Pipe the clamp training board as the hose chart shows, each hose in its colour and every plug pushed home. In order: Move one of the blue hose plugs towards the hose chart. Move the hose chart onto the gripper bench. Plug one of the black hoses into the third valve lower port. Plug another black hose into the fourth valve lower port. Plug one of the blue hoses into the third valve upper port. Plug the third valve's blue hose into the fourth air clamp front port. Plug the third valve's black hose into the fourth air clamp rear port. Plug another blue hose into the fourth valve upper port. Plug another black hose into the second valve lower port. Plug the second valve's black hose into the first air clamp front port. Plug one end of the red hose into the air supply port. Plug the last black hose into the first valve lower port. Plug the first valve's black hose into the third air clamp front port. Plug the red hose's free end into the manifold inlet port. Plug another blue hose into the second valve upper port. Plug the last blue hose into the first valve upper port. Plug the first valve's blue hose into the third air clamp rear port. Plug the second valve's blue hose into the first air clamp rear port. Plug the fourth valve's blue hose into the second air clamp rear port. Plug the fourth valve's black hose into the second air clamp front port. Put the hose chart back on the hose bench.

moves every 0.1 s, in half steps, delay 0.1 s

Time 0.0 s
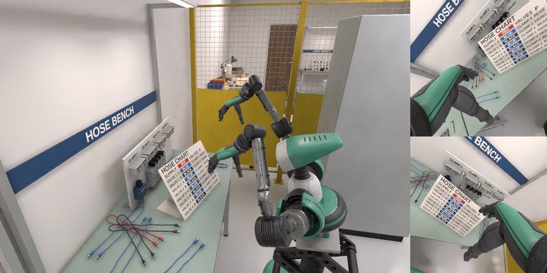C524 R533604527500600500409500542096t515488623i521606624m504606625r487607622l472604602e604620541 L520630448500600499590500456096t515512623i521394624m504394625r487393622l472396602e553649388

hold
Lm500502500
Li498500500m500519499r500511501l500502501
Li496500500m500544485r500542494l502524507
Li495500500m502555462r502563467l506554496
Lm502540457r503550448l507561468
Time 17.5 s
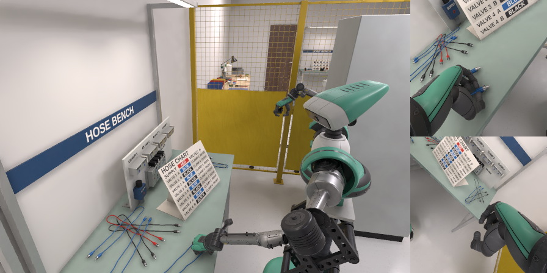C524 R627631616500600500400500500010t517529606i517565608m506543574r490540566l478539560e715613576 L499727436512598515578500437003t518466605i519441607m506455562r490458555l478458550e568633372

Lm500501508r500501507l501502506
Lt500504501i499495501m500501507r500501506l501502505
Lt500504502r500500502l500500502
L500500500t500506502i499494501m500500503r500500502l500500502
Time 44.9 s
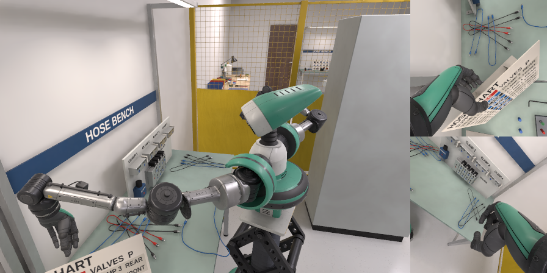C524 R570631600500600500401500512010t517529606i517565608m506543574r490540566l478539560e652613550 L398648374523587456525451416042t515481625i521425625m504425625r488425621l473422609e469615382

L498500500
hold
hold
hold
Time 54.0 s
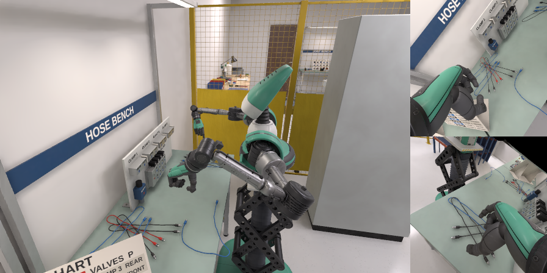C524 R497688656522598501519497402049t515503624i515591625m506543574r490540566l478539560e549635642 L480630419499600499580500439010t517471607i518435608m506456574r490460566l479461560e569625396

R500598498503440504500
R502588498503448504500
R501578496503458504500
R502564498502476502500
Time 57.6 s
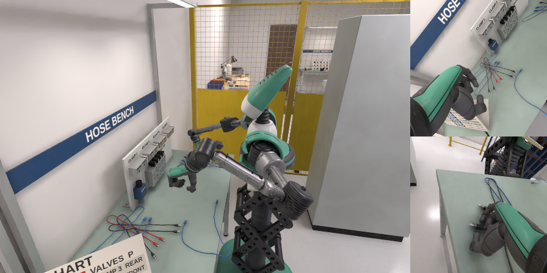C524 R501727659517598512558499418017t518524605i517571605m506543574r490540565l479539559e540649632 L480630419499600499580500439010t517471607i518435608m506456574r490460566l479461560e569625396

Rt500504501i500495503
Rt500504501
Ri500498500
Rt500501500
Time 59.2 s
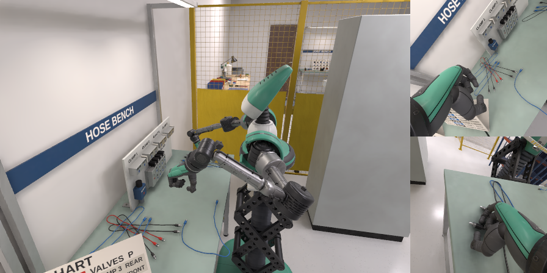C524 R501727659514598514570500429010t517529606i517565607m506543574r490540566l479539560e541648633 L480630419499600499580500439010t517471607i518435608m506456574r490460566l479461560e569625396

R500502500
hold
Rt500502500i500498500
Rt500504500i500495500
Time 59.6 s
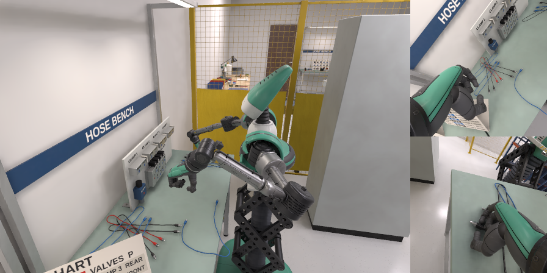C524 R501727659514598515574500433010t518529606i518565607m506543574r490540566l479539560e542648634 L480630419499600499580500439010t517471607i518435608m506456574r490460566l479461560e569625396

hold
Rt500503500i501495500
R500500500i501495500
R500492500t500502500
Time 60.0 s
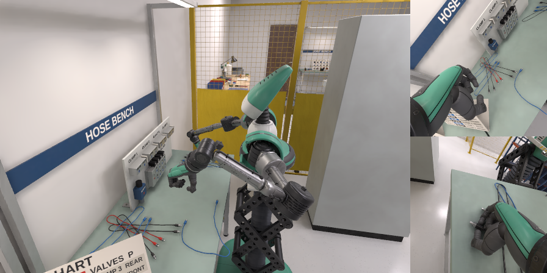C524 R501728659514598515574500433003t518533606i518560607m506543574r490540566l479539560e541648633 L480630419499600499580500439010t517471607i518435608m506456574r490460566l479461560e569625396

R500480502t500500501i499500500
R500462502t501506497i501494496m500500499r500501499l500500499
R500448500t502513492i503487492m500500497r500500497l501500497
R500436498t502518488i504483488
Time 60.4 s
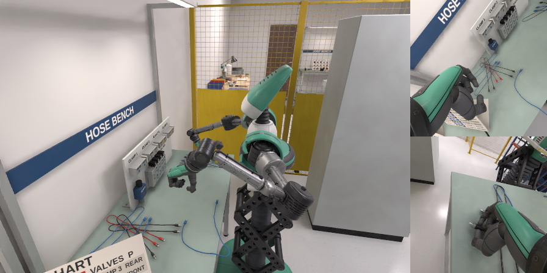C524 R501722659514598515574500433001t518534606i519557607m506543573r490540565l479539559e544645637 L480630419500600499580500439010t517471607i518435608m506456574r490460566l479461560e569625396

R500434500t502517490i504484490m500500497r500500497l501501497
R500456500t502518490i504483489m500500497r500500497l501500497
Rm500500497l500500498
Ri504482489m500500497r500500497l500500498
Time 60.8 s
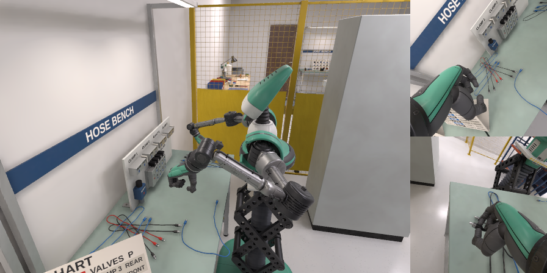C524 R501712659514598515574500433000t518536605i519557607m507543569r491540561l479539555e547641640 L480630419499600499580500439010t517471607i518435608m506456574r490460566l479461560e569625396

Rm500500497l500500498
Rm500500497r499500497l500501498
hold
Ri504482488m500501498r500501498l500501499
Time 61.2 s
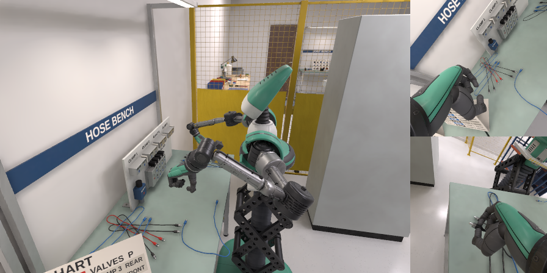C524 R501712659514598515574500433000t518536605i519556607m507543565r490540558l479540553e547641640 L480630419499600499580500439010t517471607i518435608m506456574r490460566l479461560e569625396

hold
hold
Rm500501499r499501499l500501499
hold
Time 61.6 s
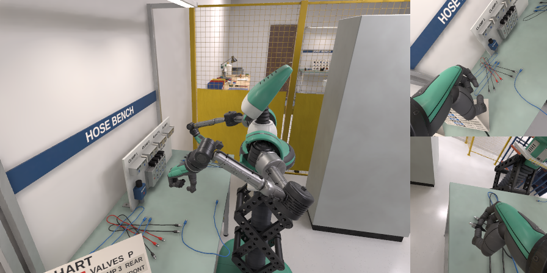C524 R501712659514598515574500433000t518536605i519556607m507545564r491541557l479541552e547641640 L480630419499600499580500439010t517471607i518435608m506456574r490460566l479461560e569625396

hold
R495486495502500502500r500502499
R488472490506500501500
R478454484513500501500
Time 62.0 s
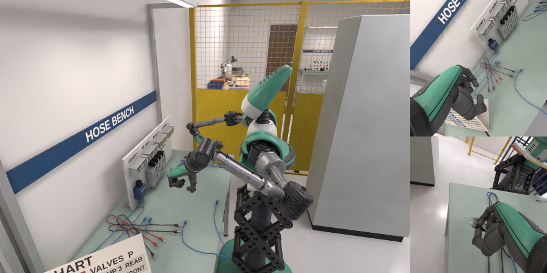C524 R500709658513598517574502433000t518536605i519556607m507545563r490543556l478542551e548640640 L480630419499600499580500439010t517471607i518435608m506456574r490460566l479461560e569625396

R471442478517500503500
R462426473521502504500e490464502
R457416468523502503500e481448498
R454410465525498503500e474438493
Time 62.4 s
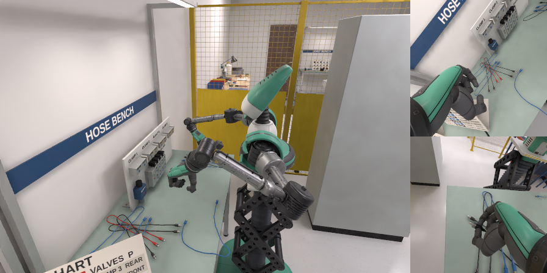C524 R493695653511595530573513433000t518536605i519556607m507545563r490543556l478542551e546633641 L480630419499600499580500439010t517471607i518435608m506456574r490460566l479461560e569625396

R455412462525494503500e469436488
R458410458526486505500e477432487
R462410455526478505500e478424482
R468410454524474507500e482420481 Le500498502
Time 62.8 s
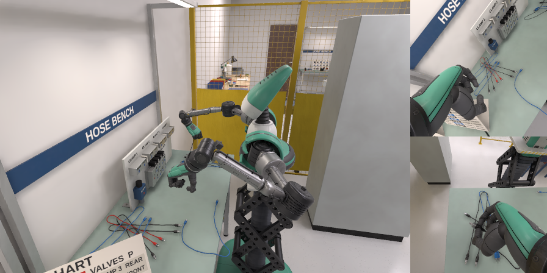C524 R484677646505588548579527444000t518536605i519556607m507545563r490543556l478542551e541619638 L480630419499600499580500439010t517471607i518435608m506456574r490460566l479461560e569625396

R470410453522470510500e485416477
R474410452522466510500e497422478
R476410454523464512500e501424477
R482414453521462512500e508438482
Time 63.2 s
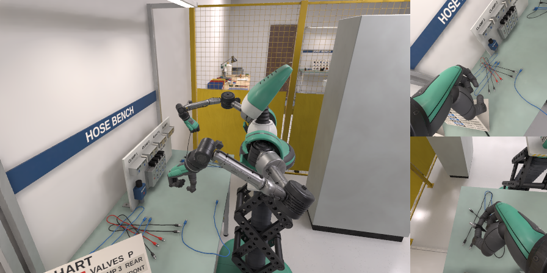C524 R477658637486578561586540469000t518536605i519556607m507545563r490543556l478542551e539603633 L480631419500600499579500439010t517471607i518435608m506456574r490460566l479461560e570625396

R483412450519460514500e514446487
R485414446516460517500e516452488
R486414444514458519500e521442483
R488416443512456520500e528444486
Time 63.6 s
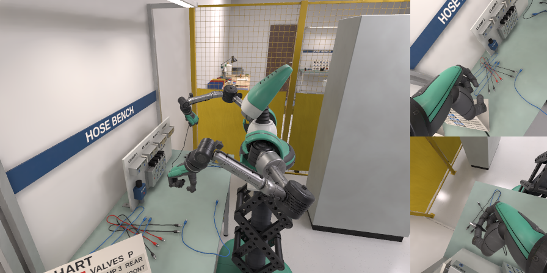C524 R473640626459567562585552500000t518536605i519556607m507545563r490543556l478542551e543591631 L480630419500600499579500439010t517471607i518435608m506456574r490460566l479461560e570625396

R492414442512456520500
R496416442508458521500
R500418441506458521500
R502420440503456522500
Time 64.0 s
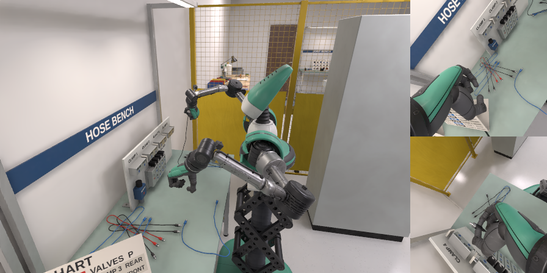C524 R471622613432555549572563529000t518536605i519556607m507545563r490543556l478542551e549584630 L480630419500600499580500439010t517471607i518435608m506456574r490460566l479461560e570625396

R501422438501456522500
R503422438499454516500
R505420438500450508500e531482502
R510420439500448502500e531484500
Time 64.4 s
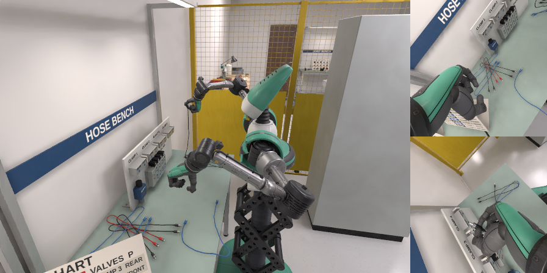C524 R471606599414546523551570549000t518536605i519556608m507545563r490543556l478542551e556580631 L480630419500600499580500439010t517471607i518435608m506456574r490460566l479461560e570625396

R512422440500448500500e527488501
R514424440500450500500
R516420439500450502500
R520420439500452500500
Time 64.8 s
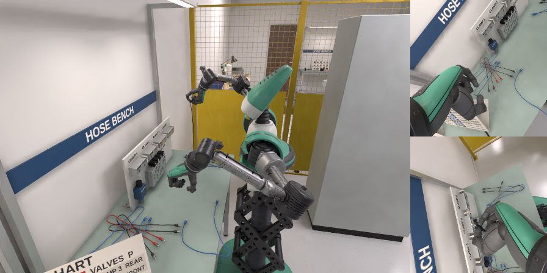C524 R473590585411546492530570565000t518536605i519556608m507545563r490543556l478542551e560578630 L480630419499600499580500439010t517471607i518435608m506456574r490460566l479461560e569625396

R520420439498454500500
R519420437500456500500i504482487
R517422437500458500500
R521422436500460500500
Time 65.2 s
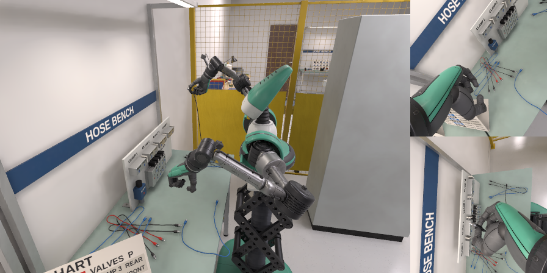C524 R478573571419546465509570571000t518536605i519556608m507545563r490543556l478542551e560574627 L480630419499600499580500439010t517471607i518435608m506456574r490460566l479461560e569625396

R524424438500464500500
R523432444500472502500
R517442454498478502500
R513456465498484502500
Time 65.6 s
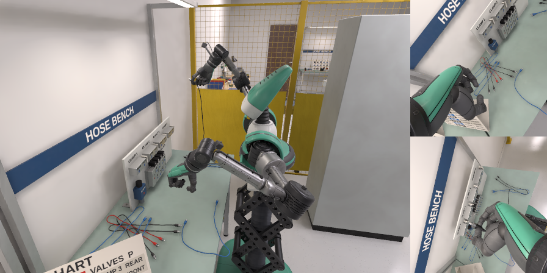C524 R483560559428546448494570571000t518536605i519556608m507545563r490543556l478542551e558570621 L480630419499600499580500439010t517471607i518435608m506456574r490460566l479461560e569625396

R507468476498488500500
R503482487500494500500
hold
hold
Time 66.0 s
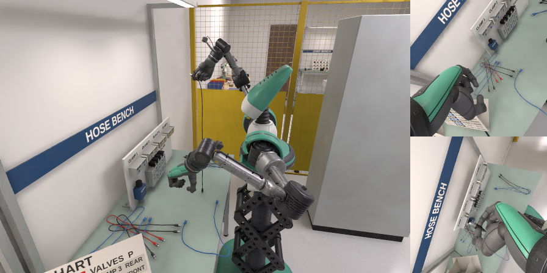C524 R484555555431546445490570571000t518536605i519556608m507545563r490543556l478542551e557568618 L480630419499600499580500439010t517471607i518435608m506456574r490460566l479461560e569625396

hold
hold
hold
hold
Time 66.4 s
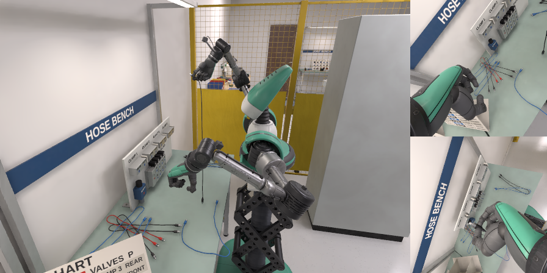C524 R484555555430546445490570570000t518536605i519556608m507545563r490543556l478542551e557568618 L480630419499600499580500439010t517471607i518435608m506456574r490460566l479461560e569625396

hold
Rt501517490i504482486
hold
hold
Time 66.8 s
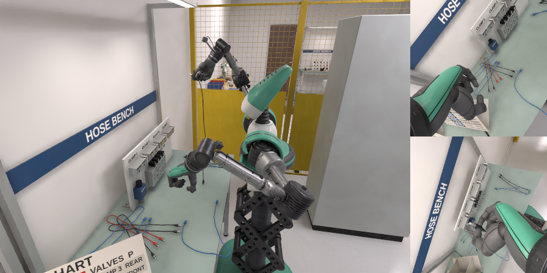C524 R484555555430546445490570570000t518536605i519556607m507545563r490543556l478542551e557568618 L480630419499600499580500439010t517471607i518435608m506456574r490460566l479461560e569625396

Rt502517491
Rt501512494i503486490m500500499l500501499
Rt500508497i502489493m500500498r500501499
Rt501506498i502491494m500500499
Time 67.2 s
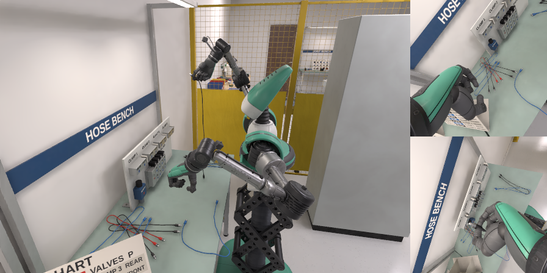C524 R484555555430546445490570570000t517536606i519556608m507545562r490543555l478542550e557568618 L480630419499600499580500439010t517471607i518435608m506456574r490460566l479461560e569625396

hold
Rt501507497
hold
hold
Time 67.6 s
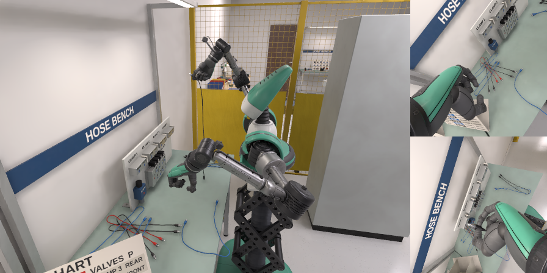C524 R484555555430546445490570570001t517535606i520556608m507545562r490544555l478543550e557568618 L480630419499600499580500439010t517471607i518435608m506456574r490460566l479461560e569625396

hold
hold
hold
hold
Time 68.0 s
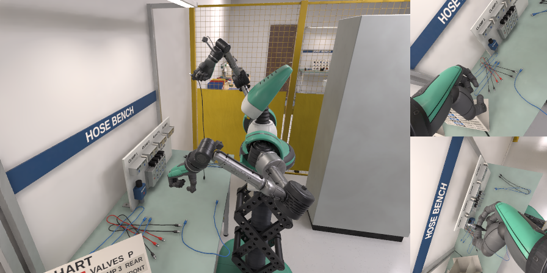C524 R484555555430546445490570570001t517535606i520556608m507545562r490544555l478543550e557568618 L480630419499600499580500439010t517471607i518435608m506456574r490460566l479461560e569625396

hold
hold
Rt502508496m500500501r500499501l501499501
hold
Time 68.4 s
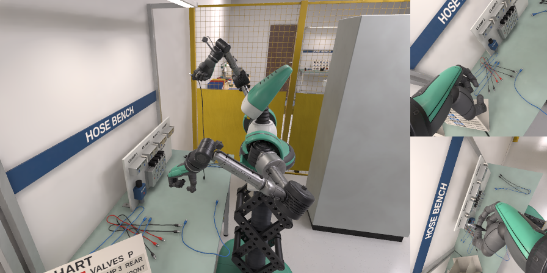C524 R484555555430546445490570570001t517535606i520556608m507545562r490543555l478542550e557568618 L480630419499600499580500439010t517471607i518435608m506456574r490460566l479461560e569625396

hold
R498512502
R497530505
R492556510496502499500
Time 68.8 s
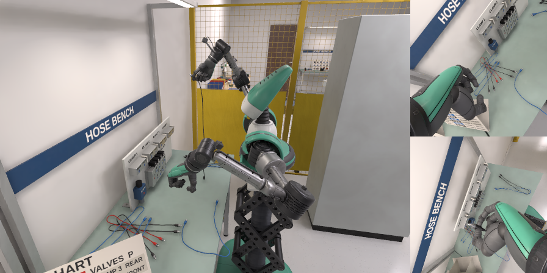C524 R483558556430546445490570571001t517535606i520556607m507545563r490543556l478542551e557569620 L480630419499600499580500439010t517471607i518435608m506456574r490460566l479461560e569625396

R489576515491504498500
R484600520487506497500t502509496e507544552
R479618525483510495500t502511495i501489493e510552555
R475628526482512494500t503513493i502487491e509556553
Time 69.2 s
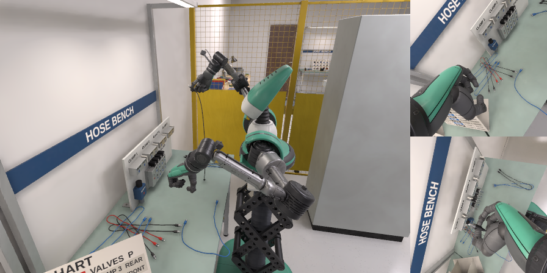C524 R480577559428542444494576565001t518535606i520556607m507545563r490543556l478542551e558578629 L480630419499600499579500439010t517471607i518435608m506456574r490460566l479461560e570625396

R474630524486510493500t503515492i502485490e503556544
R474632520491508494500t503517491i504484489e502552536
R475636516493508495500t502518489i504483487
R474636514495506495500
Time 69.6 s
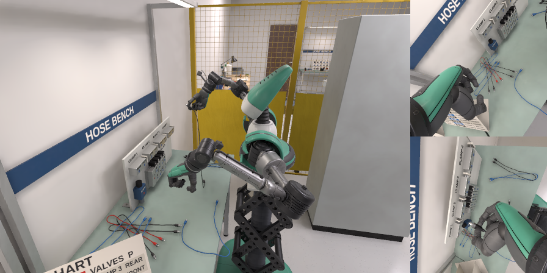C524 R474604563426540446501581558000t519536606i519556607m507545563r490543556l478542551e558589638 L480630419499600499580500439010t517471607i518435608m506456574r490460566l479461560e570625396

R476634513495504495500t502518490i504482487
R476632513497504496500e491542516
R476634511497504496500e488538511
R473632510497504496500e481536506
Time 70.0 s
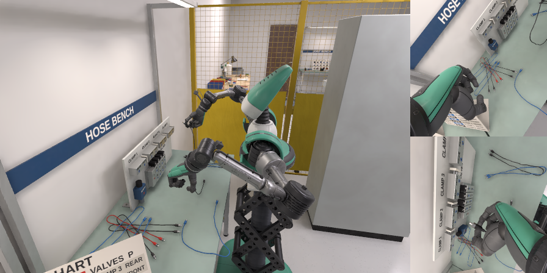C524 R469632566426540447505583556000t519536606i519556607m507545563r490543556l478542551e556598641 L480630419499600499580500439010t517471607i518435608m506456574r490460566l479461560e570625396

R471630510499504496500
R468628513499502496500
R467630517499502496500
R465630518e468540494
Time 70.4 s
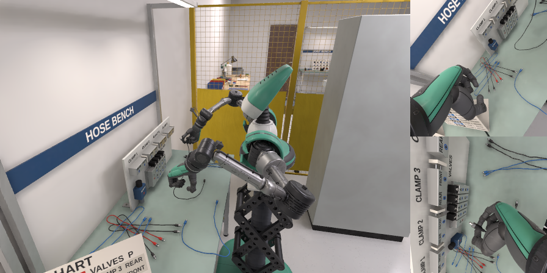C524 R463659568426542447508583554000t519536606i519556607m507545563r490543556l478542551e550607642 L480630419499600499580500439010t517471607i518435608m506456574r490460566l479461560e570625396

R463632516500502498500e461542488
R458632515501500496500e455544483 Le494506499
R456630513501500496500e452546477
R450628515501500496500e451548473
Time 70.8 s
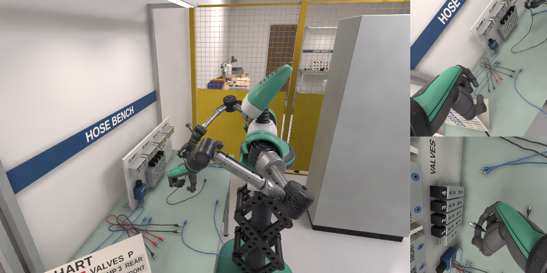C524 R455686571427543447510583554000t519536606i519556607m507545563r490543556l478542551e542616638 L480630419499600499580500439010t517471607i518435608m506456574r490460566l479461560e569626396

R443622518499498496500e447550464
R439608519
R438588517502498498500
R443560512
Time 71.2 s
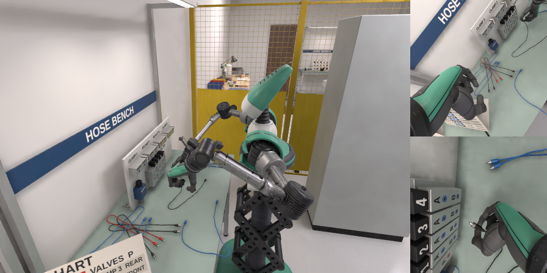C524 R443709574429545446512583554000t519536606i519556607m507545563r490543556l478542551e532626631 L480630419499600499580500439010t517471607i518435608m506456574r490460566l479461560e569625396

R449534511
R463514508
hold
hold
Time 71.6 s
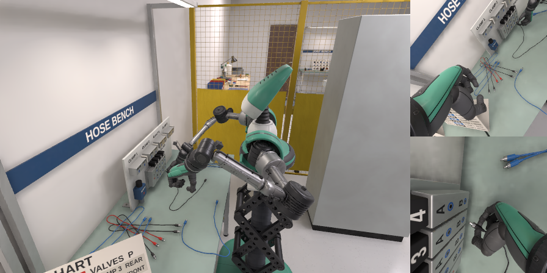C524 R436714575429545446512583555000t519536606i519556607m507545563r490543556l478542551e528629627 L480630419499600499580500439010t517471607i518435608m506456574r490460566l479461560e569625396

Rt501513493i503485490m500500499r499501499
Rt500508496i502489493l500501499
Rt500506497i501491494
Ri501491494
